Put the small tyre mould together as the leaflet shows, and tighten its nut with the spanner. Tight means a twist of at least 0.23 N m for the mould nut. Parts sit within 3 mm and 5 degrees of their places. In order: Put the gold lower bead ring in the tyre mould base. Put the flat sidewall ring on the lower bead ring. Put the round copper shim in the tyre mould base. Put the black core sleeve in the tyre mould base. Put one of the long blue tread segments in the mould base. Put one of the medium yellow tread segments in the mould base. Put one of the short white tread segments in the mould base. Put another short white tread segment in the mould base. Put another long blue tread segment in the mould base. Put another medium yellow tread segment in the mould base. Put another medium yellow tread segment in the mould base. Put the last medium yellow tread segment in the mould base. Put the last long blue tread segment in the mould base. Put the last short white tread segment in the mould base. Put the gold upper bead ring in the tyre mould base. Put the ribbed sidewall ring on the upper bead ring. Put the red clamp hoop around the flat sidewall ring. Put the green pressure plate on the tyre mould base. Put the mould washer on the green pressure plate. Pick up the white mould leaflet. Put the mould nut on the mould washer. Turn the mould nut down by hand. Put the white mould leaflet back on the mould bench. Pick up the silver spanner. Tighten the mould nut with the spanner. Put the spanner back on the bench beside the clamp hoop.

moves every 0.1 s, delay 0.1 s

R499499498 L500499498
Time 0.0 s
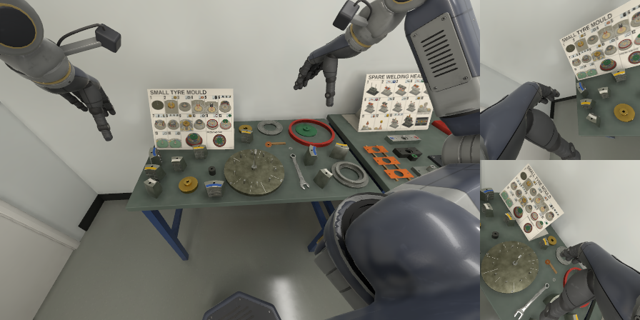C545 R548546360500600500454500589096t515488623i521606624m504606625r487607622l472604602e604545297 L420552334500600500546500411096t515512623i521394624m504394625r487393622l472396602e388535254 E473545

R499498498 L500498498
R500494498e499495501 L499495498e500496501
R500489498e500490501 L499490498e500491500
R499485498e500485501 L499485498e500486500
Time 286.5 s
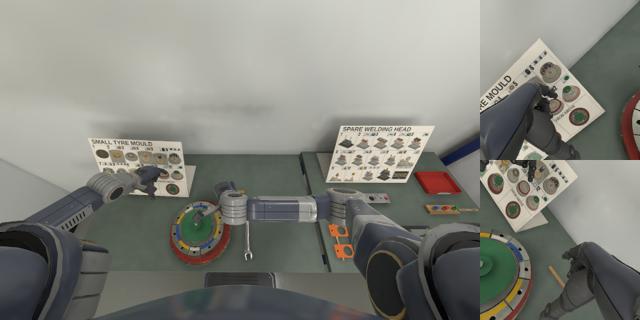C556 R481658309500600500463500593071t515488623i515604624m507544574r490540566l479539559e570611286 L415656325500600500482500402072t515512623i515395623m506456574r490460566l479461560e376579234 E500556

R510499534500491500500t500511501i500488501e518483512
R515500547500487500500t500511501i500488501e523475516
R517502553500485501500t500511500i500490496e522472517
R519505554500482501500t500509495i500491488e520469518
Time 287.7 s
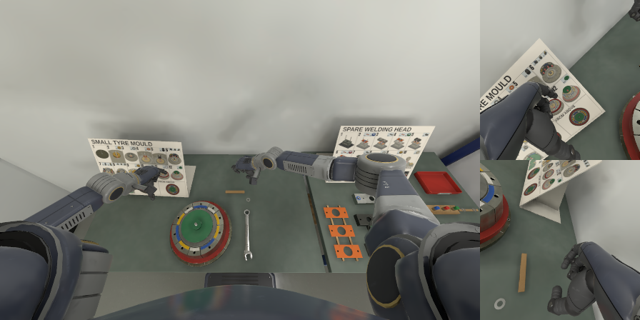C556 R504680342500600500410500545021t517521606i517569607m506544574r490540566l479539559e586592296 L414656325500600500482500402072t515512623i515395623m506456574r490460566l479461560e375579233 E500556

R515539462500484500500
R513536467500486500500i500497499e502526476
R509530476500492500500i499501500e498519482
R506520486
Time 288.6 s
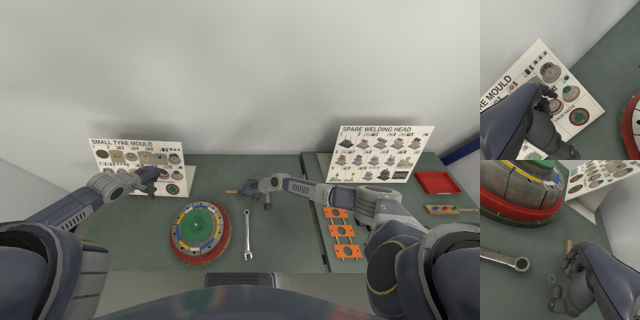C556 R510698328500600500404500527018t517524606i517570608m506544574r490540566l479539559e587604284 L414657325500600500482500402072t515512623i515395623m506456574r490460566l479461560e375579234 E500556

hold
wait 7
R499508500
R498516500
R499516499
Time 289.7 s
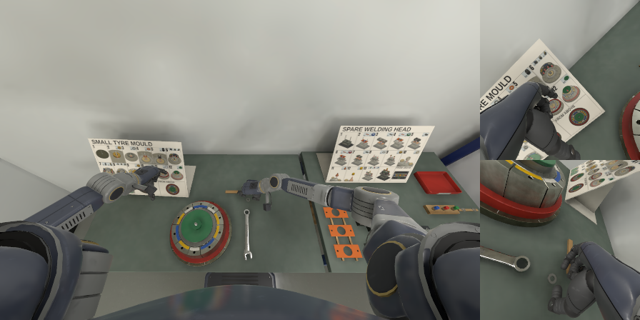C556 R509701328500600500404500527018t517524606i517570608m506544574r490540566l479539559e586605284 L414657325500600500482500402072t515512623i515395623m506456574r490460566l479461560e375579234 E500556

R500511499
R500508498
R501506499
R501503499
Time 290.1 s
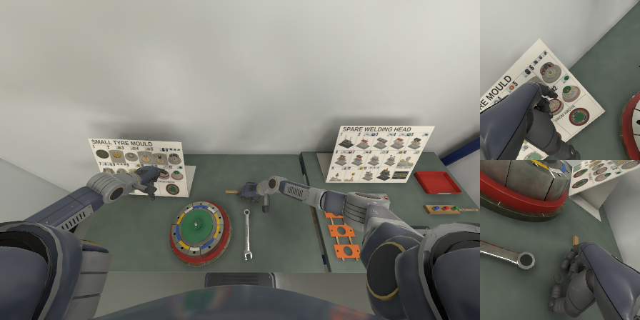C556 R509706328500600500404500527018t517524606i517569607m506544574r490540566l479539559e582610281 L414657325500600500482500402072t515512623i515395623m506456574r490460566l479461560e375579234 E500556

hold
Ri499501501
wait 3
Ri499502502
Rt501505500i500496501
hold
hold
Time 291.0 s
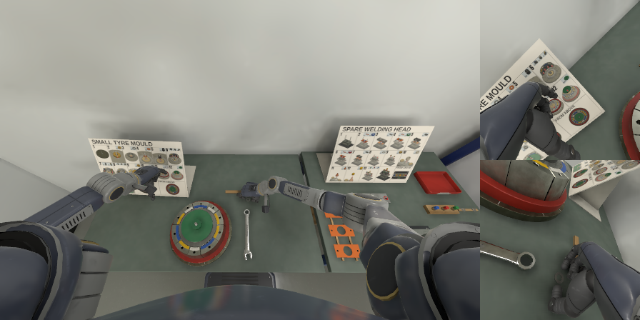C556 R509706328499600500404500527017t517525606i517569607m506544574r490540566l479539559e582610281 L414657325500600500482500402072t515512623i515395623m506456574r490460566l479461560e375579234 E500556

Ri500496501
Rt500501501i500496501
Rt500502501i500496501
Rt500503500i500496500
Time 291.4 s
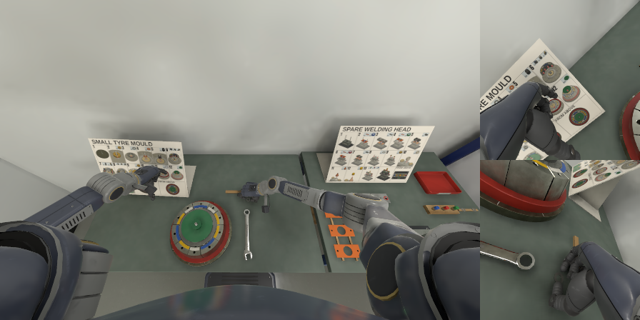C556 R509706328499600500404500527010t517529606i518564607m506544574r490540566l479539559e582610281 L414657325500600500482500402072t515512623i515395623m506456574r490460566l479461560e376579234 E500556

Rt500504500i500495500
hold
Rt500501500i500500501
Rt500501499i500498499m501500499
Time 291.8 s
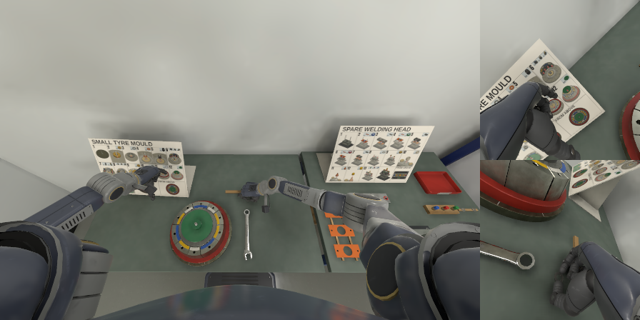C556 R509706328500600500404500527006t517532606i518561607m506544574r490540566l479539559e582610282 L414657325500600500482500402072t515512623i515395623m506456574r490460566l479461560e375579234 E500556

Rt501502498i501497498m501500497r500500497l500500497
hold
Rt500503499i500496499m500500497r500500497
Rm500500497r500500497l501501498
Rm500500497l501501498
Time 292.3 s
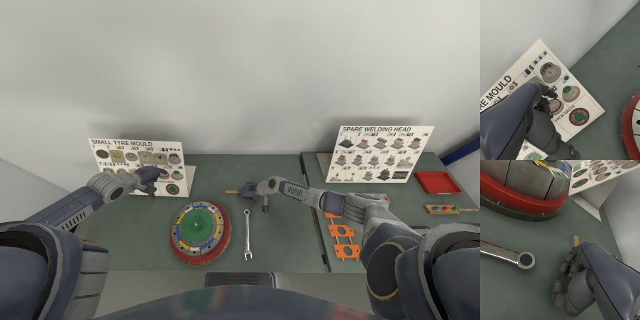C556 R509706328500600500404500527005t518532606i518561607m507544570r490540562l479539556e582610281 L414657325500600500482500402072t515512623i515395623m506456574r490460566l479461560e375579234 E500556

Rm500500497r500500497l501501498
Ri501496499m500500497r500501498l500500498
hold
Rm500501498r500501498l500501498
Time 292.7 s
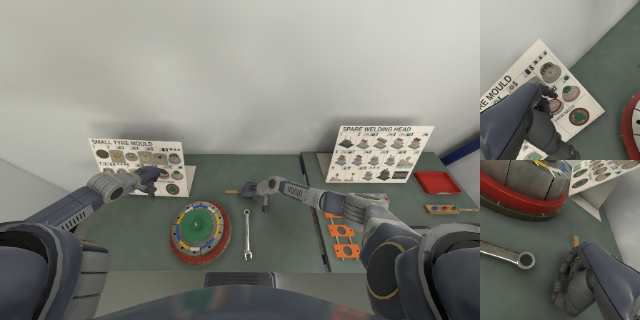C556 R509706328500600500404500527005t518532606i518561607m507544566r490541559l479540554e582610281 L414657325500600500482500402072t515512623i515395623m506456574r490460566l479461560e375579234 E500556

hold
hold
Rr499501499
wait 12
R502497498
R502492498
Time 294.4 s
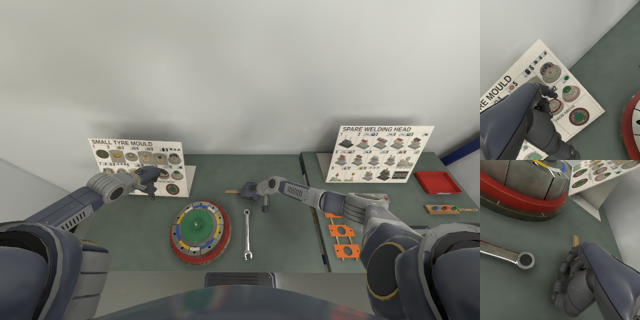C556 R509706328500600500404500527006t518532606i518561607m507545565r490542557l479541552e582610281 L414657325500600500482500402072t515512623i515395623m506456574r490460566l479461560e375579234 E500556

R501489500
R500486499e507489508
R501478499e512483511
R501471499e515479512
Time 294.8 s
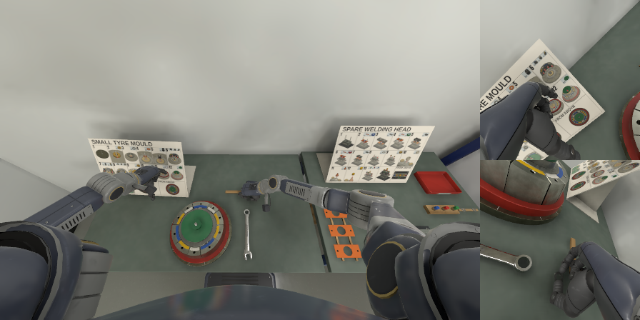C556 R509701328500600500404500527006t518532607i518561608m507545565r490542557l479541552e585607283 L414657325500600500482500402072t515512623i515395623m506456574r490460566l479461560e375579234 E500556

R501467499
R501466499
R500467498
R498468496
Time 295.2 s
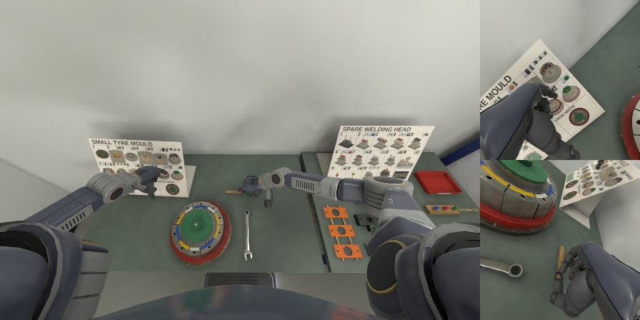C556 R509687328500600500404500527006t518532607i518561608m507545565r490542557l479541552e592597288 L414657325500600500482500402072t515512623i515395623m506456574r490460566l479461560e375579234 E500556

R489475491e502481513
R478484484e494488514
R465489475500501500500e486505508
R455490468500502500500
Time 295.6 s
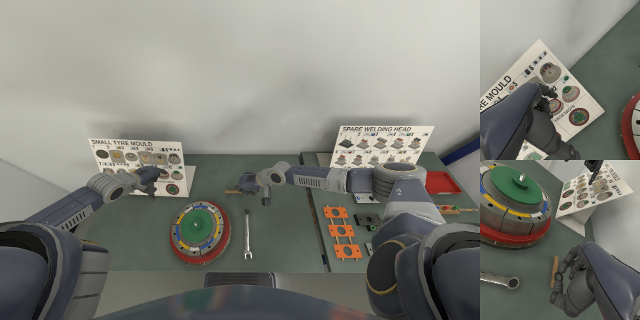C556 R502676323500600500404500527006t518532607i518561608m507545565r490542557l479541552e591590293 L414656325500600500482500402072t515512623i515395623m506456574r490460566l479461560e375579234 E500556

R451490465500503500500
R452491465500503500500
R452491466500503500500
R452491466
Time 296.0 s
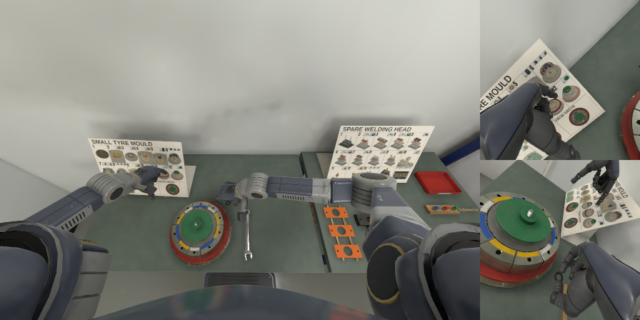C556 R483672310500600500405500530006t518532607i518561608m507545565r490542557l479541552e583601291 L414656325500600500482500402072t515512623i515395623m506456574r490460566l479461560e375579234 E500556

R452491466501502500500
R454492467501503501500e458518495
R464498473
R477504481
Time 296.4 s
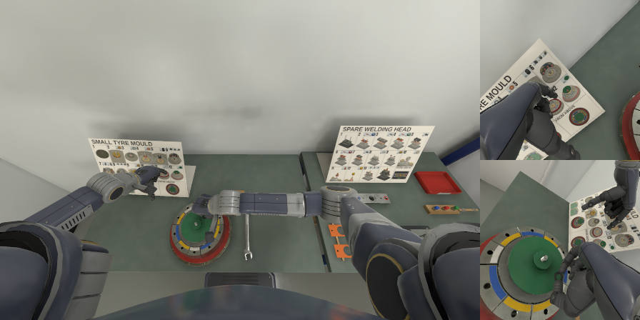C556 R461669295500600500406500534006t518532607i518561608m507545565r490542557l479541552e564612288 L415656325500600500482500402072t515512623i515395623m506456574r490460566l479461560e376579234 E500556

R489503490
R498501497500501500500
hold
hold
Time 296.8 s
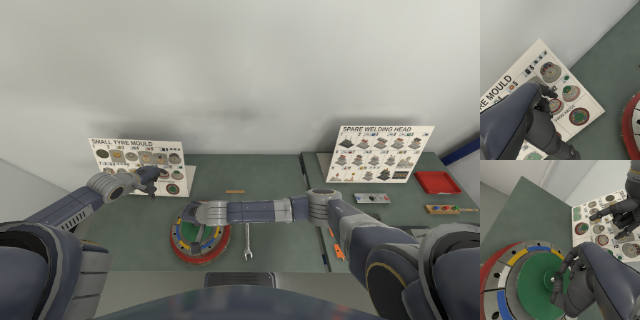C556 R455670290500600500406501535006t518532607i518561608m507545565r490542557l479541552e558614287 L415656325500600500482500402072t515512623i515395623m506456574r490460566l479461560e376579234 E500556

R501499499
hold
R500499499
hold
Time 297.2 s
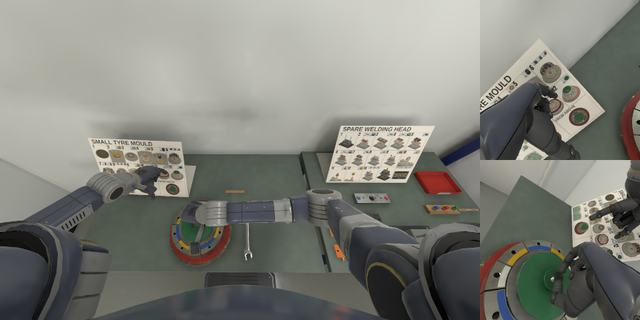C556 R455670290500600500406501535006t518532607i518561608m507545565r490542557l479541552e558614287 L415656325500600500482500402072t515512623i515395623m506456574r490460566l479461560e376579234 E500556

hold
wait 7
R501501499
R501503500
R501504500
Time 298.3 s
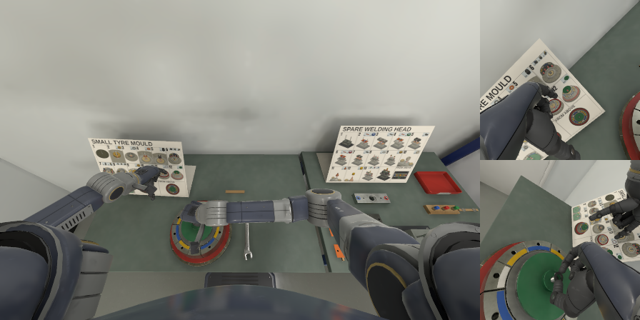C556 R454670290500600500406500535006t518532607i518561608m507545565r490542557l479541552e558614287 L415656325500600500482500402072t515512623i515395623m506456574r490460566l479461560e376579234 E500556

R501504499
R501504498
R501503499
R501502499
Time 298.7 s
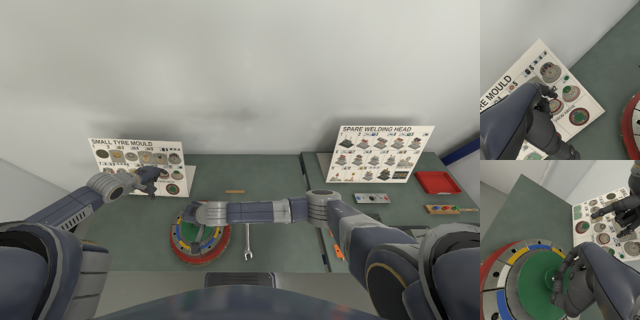C556 R454672291500600500406501535006t518532607i518561608m507545565r490542557l479541552e557614286 L415656325500600500482500402072t515512623i515395623m506456574r490460566l479461560e376579234 E500556

hold
hold
hold
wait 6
R501504499
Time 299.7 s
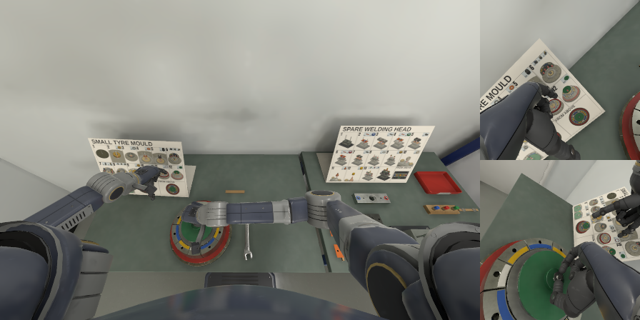C556 R454673291500600500406500535006t518532607i518561608m507545565r490542557l479541552e557614286 L415656325500600500482500402072t515512623i515395623m506456574r490460566l479461560e376579234 E500556

R501507499
R501505499
hold
hold
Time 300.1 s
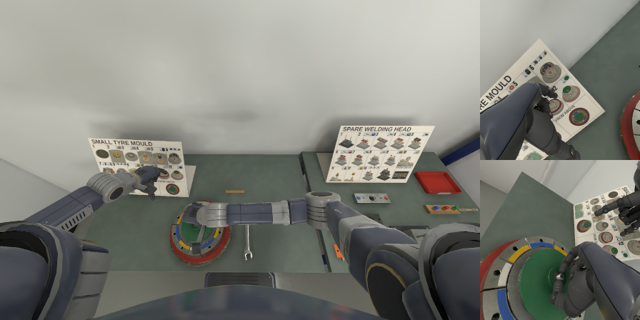C556 R454675291500600500406500535006t518532607i518561608m507545565r490542557l479541552e557615285 L415656325500600500482500402072t515512623i515395623m506456574r490460566l479461560e376579234 E500556

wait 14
Rt501503499i500495498
hold
hold
hold
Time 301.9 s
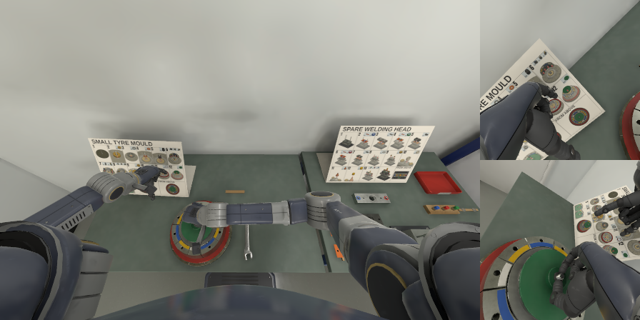C556 R454675291500600500406500535006t518531607i518560608m507545565r490542557l479541552e557615285 L415656325500600500482500402072t515512623i515395623m506456574r490460566l479461560e376579234 E500556

Rt501502499i501497498
Rt500501499i500498499m500500501r500500501l500500501
Rm500499502r500500502l500499502
Rr500500502
Rm500500502r500500502
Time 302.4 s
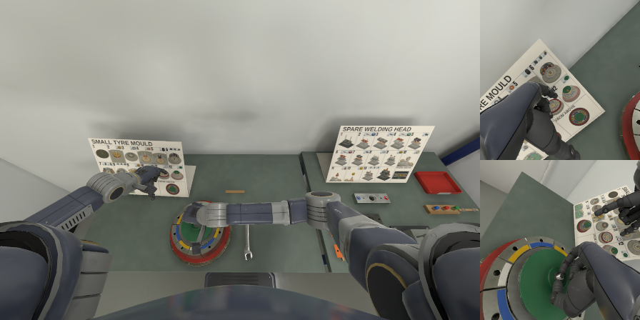C556 R454675291500600500406500535006t518531607i518560608m507544567r490542559l478540554e557615285 L415656325500600500482500402072t515512623i515395623m506456574r490460566l479461560e376579234 E500556

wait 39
Rt499501499l501500501
Ri500499500l500500501
R501500499t500499500i500501500l500500499
Rt501497500i500502500l500500499
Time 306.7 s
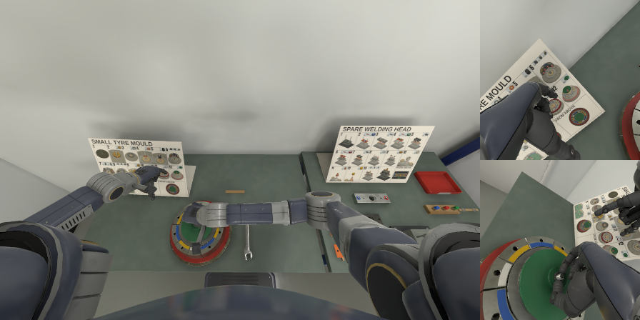C556 R454675291500600500406500535006t518532607i518561608m507544568r490542560l478540555e557615285 L415656325500600500482500402072t515512623i515395623m506456574r490460566l479461560e376579234 E500556

Rt500496501i499504500
Rt500495500i499505500
Rt499493501i499509500m500499503r500500502l500500502
Rt499493501i499509500m500499505r500498503l500500503
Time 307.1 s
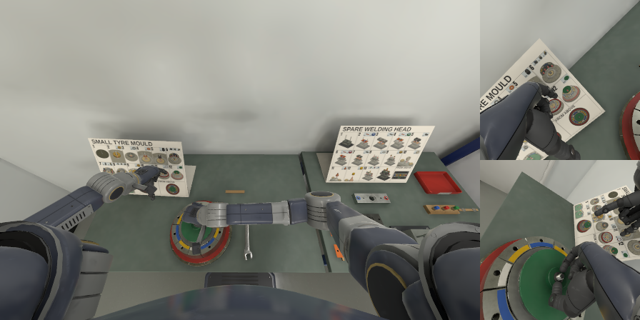C556 R454675291500600500406500535011t518528607i518564608m507544568r490542560l478540554e557615285 L415656325500600500482500402072t515512623i515395623m506456574r490460566l479461560e376579234 E500556

Rt499496500i499507500m500500505r500498503l500500503
Rt499498499i500502500r500499503
Ri500498500l501500502
Rt500502499m500500501r500500502
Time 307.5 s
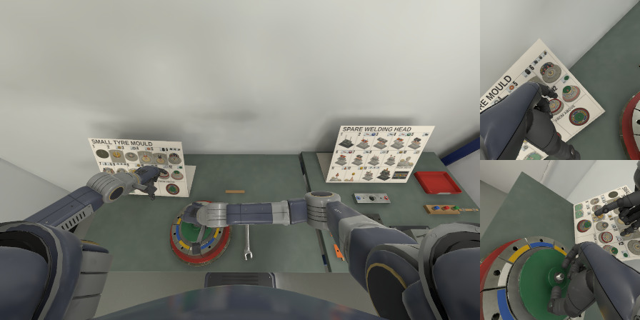C556 R454675291501600500406501535022t517522607i517573607m507544573r490540564l478540557e557615285 L415656325500600500482500402072t515512623i515395623m506456574r490460566l479461560e376579234 E500556

Rt500502500i500498500
R501499499l500499501
R501497499
R498489502
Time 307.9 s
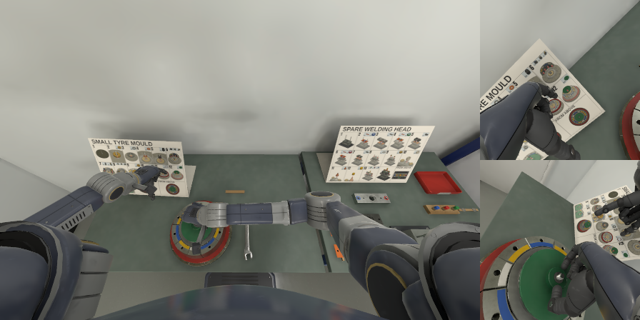C556 R454675291500600500406501535018t517523606i517570607m507544574r490540566l478539559e557615285 L415656325500600500482500402072t515512623i515395623m506456574r490460566l479461560e376579234 E500556

R494481507
R489479512501504500500
R484480516501510500500e481492510
R478481523500515500500e473490511
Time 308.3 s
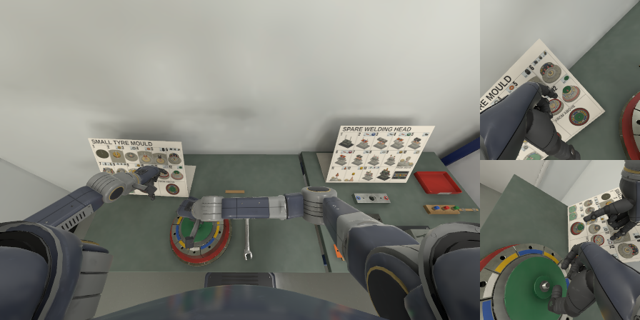C556 R450667295501600500408500540018t517524606i517570607m507544574r490540566l478539559e554613288 L415656325500600500482500402072t515512623i515395623m506456574r490460566l479461560e375579234 E500556

R472480529500517501500e466488511
R471481530501519501500e463487509
R473483528501519500500e463485507
R478489522500513500500
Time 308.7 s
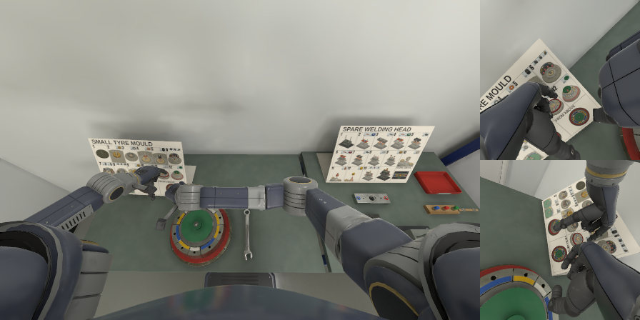C556 R438659308500600500422500563018t517524606i517570607m507544574r490540566l478539559e540608293 L415657325500600500482500402072t515512623i515395623m506456574r490460566l479461560e376579234 E500556

R484496516500506501500
R493499508501502501500
hold
hold
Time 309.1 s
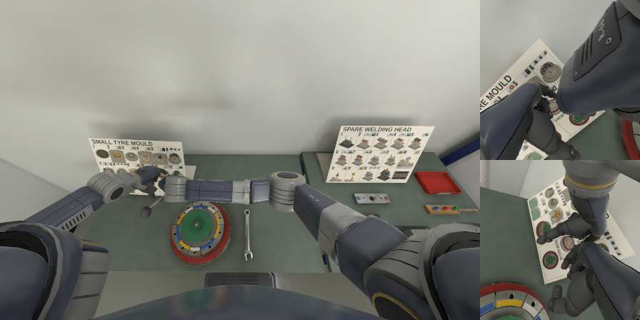C556 R432657314500600500428500570018t517524606i517570607m507544574r490540566l478539559e531603294 L415657325500600500482500402072t515512623i515395623m506456574r490460566l479461560e376579234 E500556

hold
hold
hold
R501500499
hold
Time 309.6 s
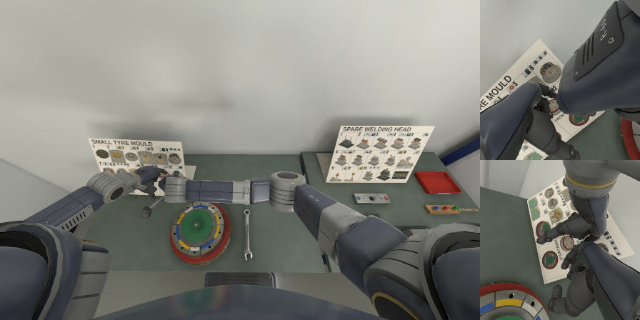C556 R432658314500600500428500570018t517524606i517570607m507544574r490540566l478539559e531603294 L415656325500600500482500402072t515512623i515395623m506456574r490460566l479461560e376579234 E500556

R502500499
hold
hold
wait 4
B500504500
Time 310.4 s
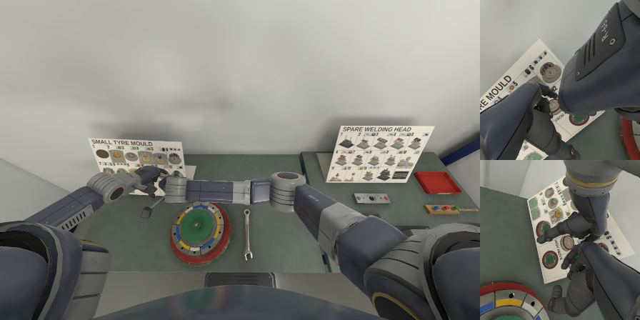C556 R432658314500600500428500570018t517524606i517570607m507544574r490540566l478539559e531604294 L415656325500600500482500402072t515512623i515395623m506456574r490460566l479461560e376579234 E500556

B500511500
B500519500
B500526500
B500533500
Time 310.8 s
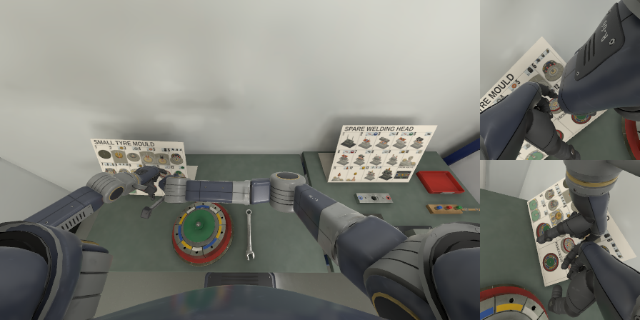C556 R431658314500600500428499570018t517524606i517570607m507544574r490540566l478539559e529604294 L414656325500600500482500402072t515512623i515395623m506456574r490460566l479461560e374579234 E500556

B500539500
R499500499 B499544500
B499549500
B500552500
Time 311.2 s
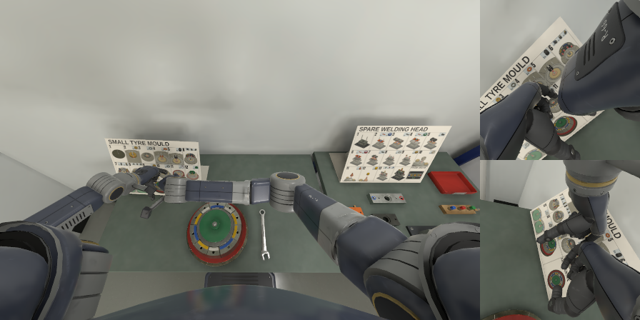C556 R432658314500600500428500570018t517524606i517570607m507544574r490540566l478539559e527603294 L414657325500600500482500402072t515512623i515395623m506456574r490460566l479461560e372579233 E500556

B500554501
B499556501
B499556500
B500555500
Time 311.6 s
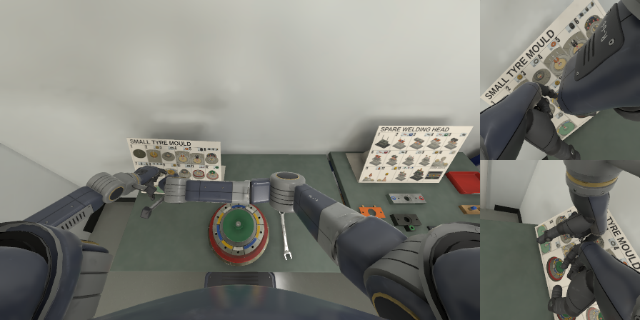C556 R432658314500600500428500570018t517524606i517570607m507544574r490540566l478539559e530603294 L414657325500600500482500402072t515512623i515395623m506456574r490460566l479461560e376579234 E500556

B500554500
B500551500
B500547500
B499542500
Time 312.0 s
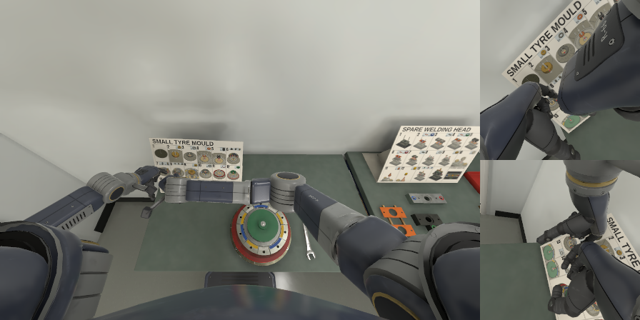C556 R433658314500600500428500570018t517524606i517570607m507544574r490540566l478539559e532604294 L415657325500600500482500402072t515512623i515395623m506456574r490460566l479461560e376579234 E500556

B499537500
B500530500
B500523500
B500516500
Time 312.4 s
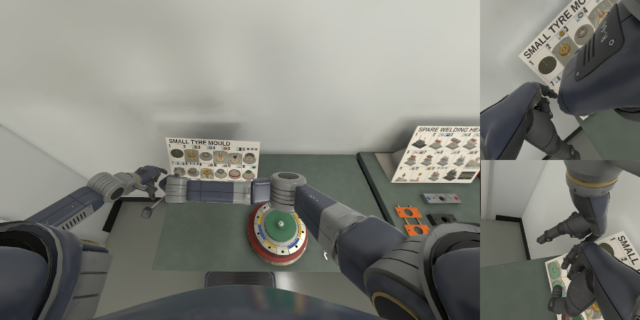C556 R433658314500600500428500570018t517524606i517570607m507544574r490540566l478539559e532604294 L416657325500600500482500402072t515512623i515395623m506456574r490460566l479461560e377579234 E500556

B500508500
hold
hold
hold
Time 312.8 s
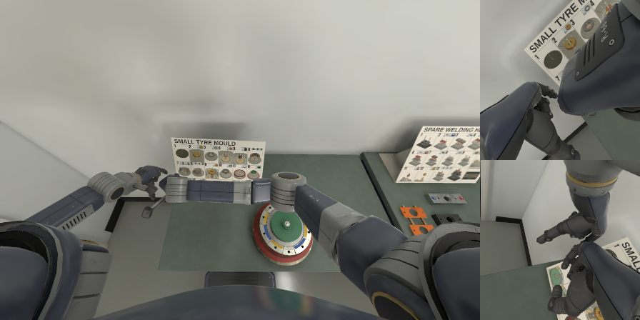C556 R433658314500600500428500570018t517524606i517570607m507544574r490540566l478539559e533604294 L416657325500600500482500402072t515512623i515395623m506456574r490460566l479461560e377579234 E500556

hold
hold
hold
hold
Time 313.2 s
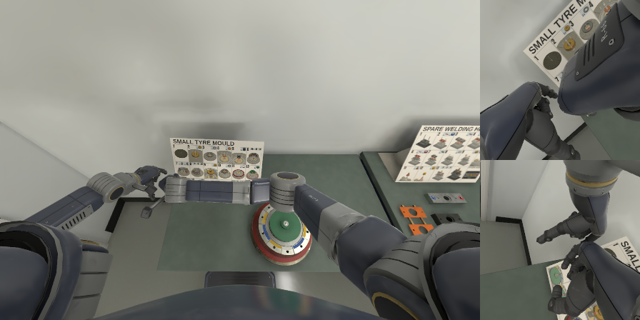C556 R432658314500600500428500570018t517524606i517570607m507544574r490540566l478539559e530604294 L415656325500600500482500402072t515512623i515395623m506456574r490460566l479461560e376579234 E500556

hold
L503498499
hold
Re499503501 Le499501501
